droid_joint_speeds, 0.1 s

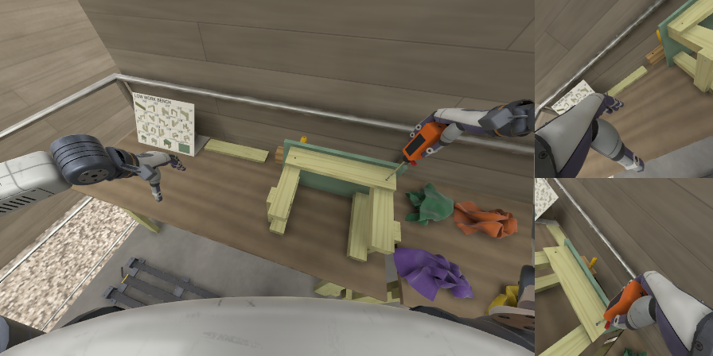R joints 18 56 18 115 68 -89 6, 497 -417 460, 14 9 -99, 97 18 15, 37, tips 15 19 128, 21 71 128, 2 70 130, -10 43 56, -22 42 51. L joints 75 83 -81 132 61 -57 42, 450 291 354, 0 0 -100, -97 25 0, 96, tips 15 12 123, 21 -106 124, 4 -107 125, -13 -107 121, -28 -104 102. Torso joints 841. Base. Head 0 52. Camera 126 0 786, 62 0 -79, 0 -100 0

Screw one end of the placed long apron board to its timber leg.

[-0.05, -0.02, 0.03, -0.01, -0.02, 0.03, -0.04, 0.77, 0.000, 0.000, 0.000, 0.000, 0.000, 0.000, 0.000, 0.000, 0.000, 0.000, 0.000, 0.000, 0.000, 0.000, 0.000, 0.00, 0.00, 0.00, 0.00, 0.00, 0.00, 0.00, 0.01, 0.000, 0.000, 0.000, 0.000, 0.000, 0.000, 0.000, 0.000, 0.000, 0.000, 0.000, 0.000, 0.000, 0.000, 0.000, 0.000, 0.000, 0.000, 0.00, 0.00, 0.00]
